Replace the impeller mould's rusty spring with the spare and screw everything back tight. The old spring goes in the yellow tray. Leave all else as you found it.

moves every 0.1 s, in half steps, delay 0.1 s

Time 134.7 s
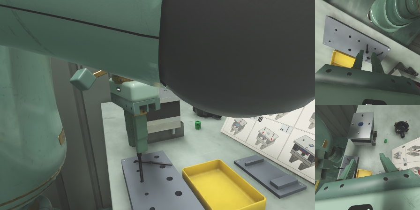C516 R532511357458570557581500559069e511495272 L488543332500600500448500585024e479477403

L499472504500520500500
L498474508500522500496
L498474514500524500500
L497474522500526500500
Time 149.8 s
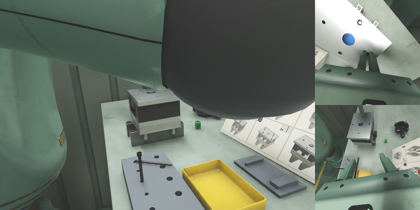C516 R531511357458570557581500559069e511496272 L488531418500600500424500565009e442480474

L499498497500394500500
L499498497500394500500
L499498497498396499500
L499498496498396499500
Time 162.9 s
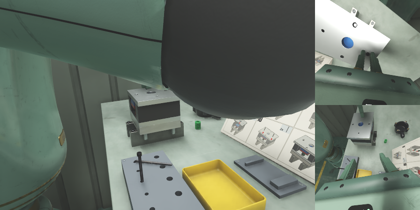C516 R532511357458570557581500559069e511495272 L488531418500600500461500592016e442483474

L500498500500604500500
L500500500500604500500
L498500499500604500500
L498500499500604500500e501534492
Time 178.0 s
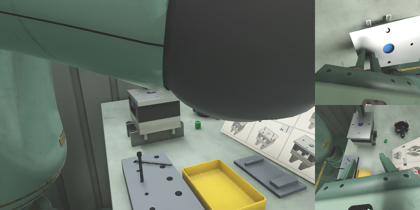C516 R532511357458570557581500559069e511496272 L488530418500600500467500405016e442465473

L500500500500606500500
L500500500500604500500
L498498499500604500500
L498498499500604500500
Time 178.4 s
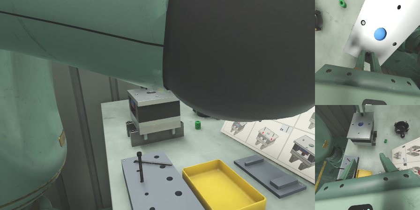C516 R532511357458570557581500559069e511496272 L488530418500600500414500449016e442469474

L500500500500604500500
L500500500500604500500
L498500499498604499500
L498500499498604499500
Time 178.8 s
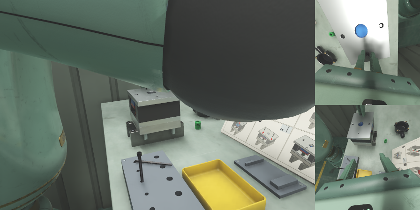C516 R532511357458570557581500559069e511496272 L488530418499600500404499526016e442475474

L498500499501604498500e499534497
L499498497501606498500
L499500497500606500500
L498500499500604500500
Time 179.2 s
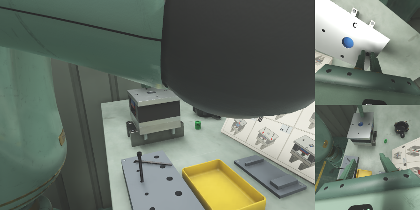C516 R531511357458570557581500559069e511495272 L488530418500600500461500592016e442483474

L500498500500604500500
L500498500500604500500
L498500499500604500500
L498500499500606500500
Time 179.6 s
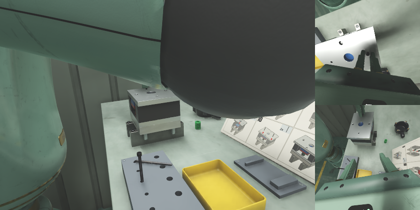C516 R532511357458570557581500559069e511495272 L488530418500600500529500596016e442487473

L500500500500604500500
L500500500500604500500e499536489
L498500499500600500500
L498500499500582500500
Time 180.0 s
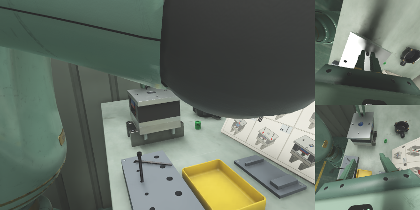C516 R532511357458570557581500559069e511495272 L488530418500600500589500546016e442493471

L500500500500560500500
L500498500500532500500
hold
hold
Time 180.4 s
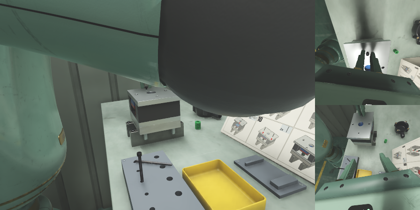C516 R532511357458570557581500559069e511495272 L488530418500600500600500501016e442497470

hold
L498502499
L500504500500500500484
hold
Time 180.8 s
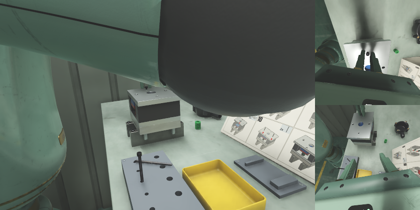C516 R532511357458570557581500559069e511495272 L488531418500600500600500500014e442497470

hold
hold
L498500499500496500500
L498500499500478500500
L500500500500456500500
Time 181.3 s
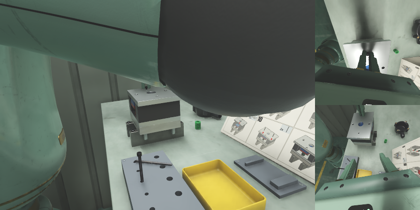C516 R532511357458570557581500559069e511495272 L488531418500600500600500502009e442498470

L500500500500432500500
L500500500500410500500
L498500499500402500500e499478510
L498500499501400498500
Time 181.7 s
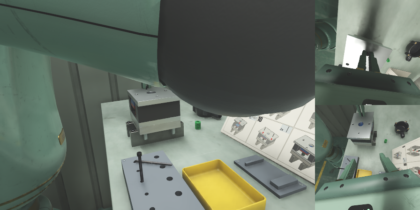C516 R531511357458570557581500559069e511495272 L488531418499600500587500549009e442493471

L498500499500400500500
L498500499500400500500
L498498499500402500500
L498498499500402500500
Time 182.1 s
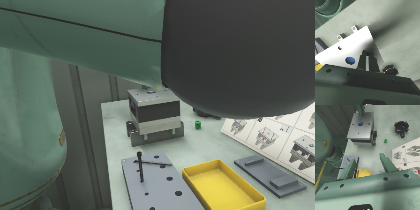C516 R532511357458570557581500559069e511495272 L488531418500600500520500598009e442485473

L499498497500400500500
L499498497500400500500
L499498497498400499500e499482502
L499498497500400500500
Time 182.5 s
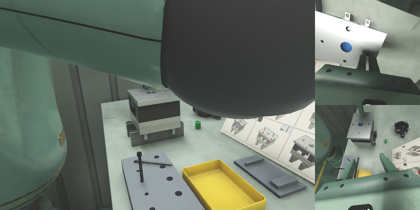C516 R532511357458570557581500559069e511495272 L488531418500600500455500589009e442481474

L499498497500400500500
L499498497500402500500
L499498497500402500500
L499498497500400500500
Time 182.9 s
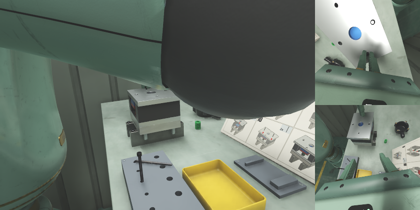C516 R531511357458570557581500559069e511495272 L488531418500600500406500534009e442476474

L499498497498400499500
L499498497498400499500
L499498497500400500500
L499498497500402500500
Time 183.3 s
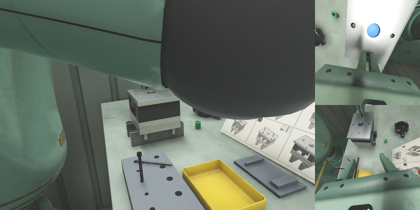C516 R531511357458570557581500559069e511495272 L488531418500600500413500451009e442469474

L499498497500402500500
L501498498500404500500
L501498498500422500500
L501498498500444500500
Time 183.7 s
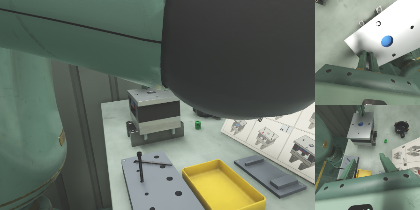C516 R531511357458570557581500559069e511495272 L488531418500600500461500408009e442465473

L501496498498470499500
L500494500
L500494500
L500494500
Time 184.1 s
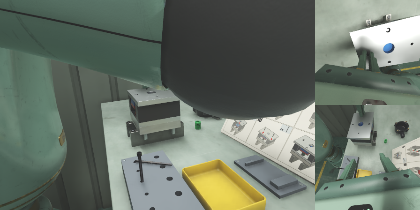C516 R531511357458570557581500559069e511495272 L488530418500600500487500401009e442463473

L500494500
L500494500
hold
hold
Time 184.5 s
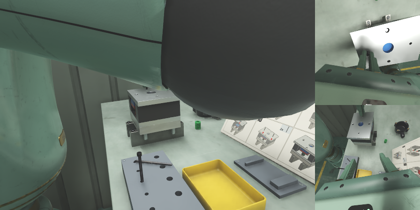C516 R532511357458570557581500559069e511495272 L488529418500600500486500401009e442463473

hold
L500492500
L498484499
L498472499
L500462500
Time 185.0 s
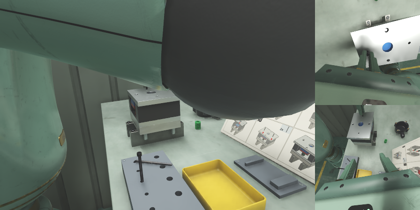C516 R532511357458570557581500559069e511495272 L488528418500600500486500401009e442462473

L500464500
L497468501
L498470499
L501472498
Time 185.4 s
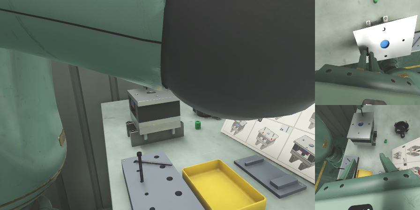C516 R532511357458570557581500559069e511495272 L488520418500600500486500401009e440457473

L501470498
L500468500
L500468500
L499470497
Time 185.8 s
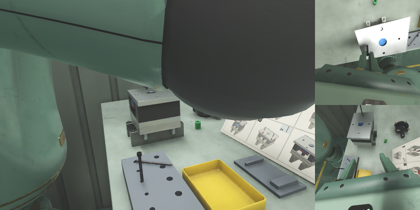C516 R532511357458570557581500559069e511495272 L488514418500600500486500401009e440454472

L499470497
L499472497
L498476493500506500500
L499482485502512501500
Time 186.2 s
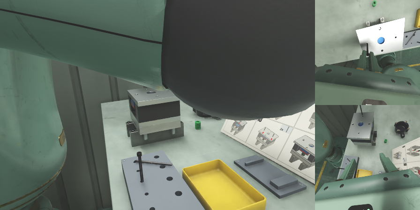C516 R532511357458570557581500559069e511495272 L488507418500600500486500401009e439450471

L500484479502516501500
L502484473500520500500
L500490466498522499500
L500498460498522499500
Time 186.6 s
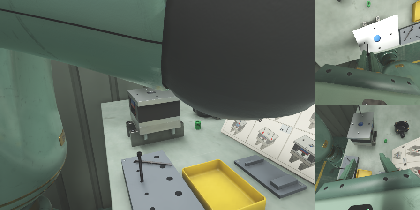C516 R532511357458570557581500559069e511495272 L489504414500600500474500403009e442448469

L501500452500522500500
L499498445500524500500
L498498441500526500500e539502469
L497500436500526500500
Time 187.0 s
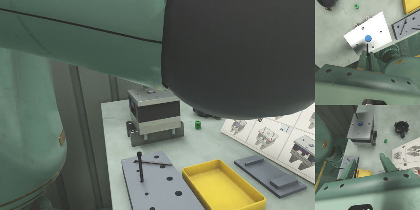C516 R532511357458570557581500559069e511495272 L489503402500600500456500410009e450447461

L497502432498526499500
L495502429498526499500
L494500427500526500500
L495498425500528500500
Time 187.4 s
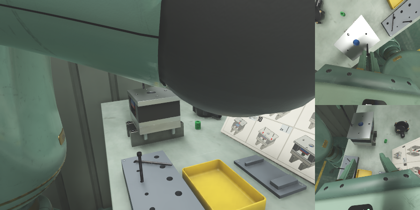C516 R532511357458570557581500559069e511495272 L488504389500600500441500420009e457447454

L495500425498528499500
L495506425498526499500
L495516425498526499500
L493524422498526499500
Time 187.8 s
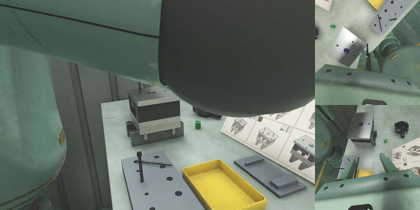C516 R532511357458570557581500559069e511495272 L487504372500600500425500434009e466446441

L493532424499526497500e538532434
L493536429501524498500
L494538439500522500500
L496538448498522499500
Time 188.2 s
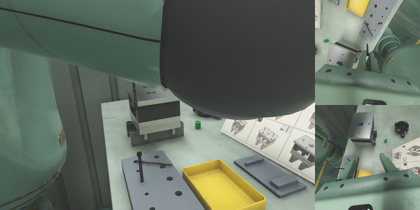C516 R532511357458570557581500559069e511495272 L486511355500600501414500450009e474452426

L496540459498520499500
L498542468498518499500
L500546473499516497500
L501552477501512498500
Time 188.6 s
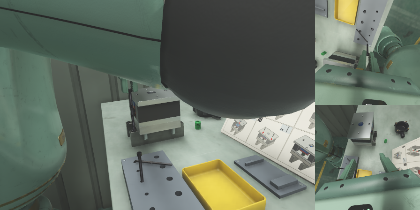C516 R532511357458570557581500559069e511495272 L485520346499600500407499463009e478460418

L501552484500508500500
L501548490e505544491
L500542494
L500534494
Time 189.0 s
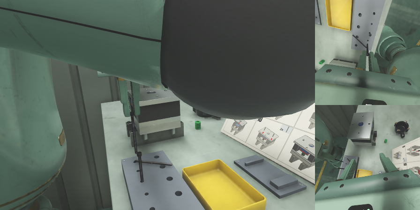C516 R532511357458570557581500559069e511495272 L486533342500600500405500470009e479471413

L499528496
L498522499
L500510500
hold
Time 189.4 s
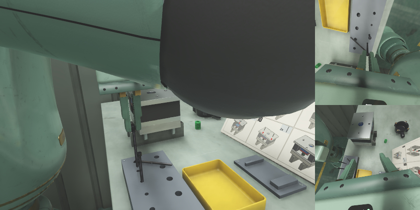C516 R532511357458570557581500559069e511495272 L486538341500600500405500470009e479474413

hold
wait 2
L498502499
L498504499
L498506499
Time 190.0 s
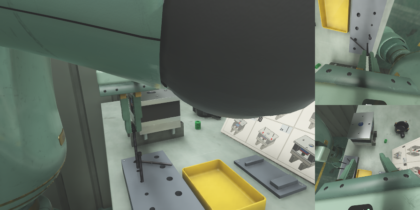C516 R532511357458570557581500559069e511495272 L486539341500600500405500470009e479474412

L498506499
L498508499
L500510500
L500514500
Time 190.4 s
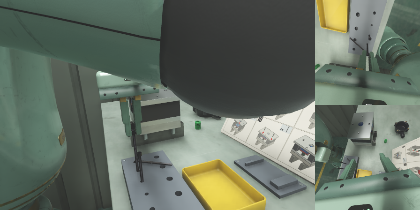C516 R532511357458570557581500559069e511495272 L486540341500600500405500470009e479475412

L500514500
L498514499
L498514499
L498514499
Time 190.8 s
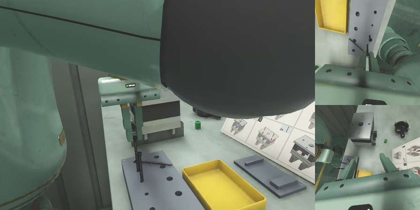C516 R532511357458570557581500559069e511495272 L486543341500600500405500470009e479478412

L498512499
L497510501
L499506502
L500502500
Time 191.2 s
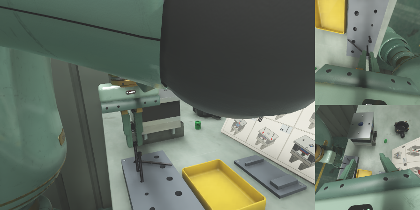C516 R532511357458570557581500559069e511495272 L486546341500600500405500470009e479480412

hold
hold
hold
L498498499500500500515
hold
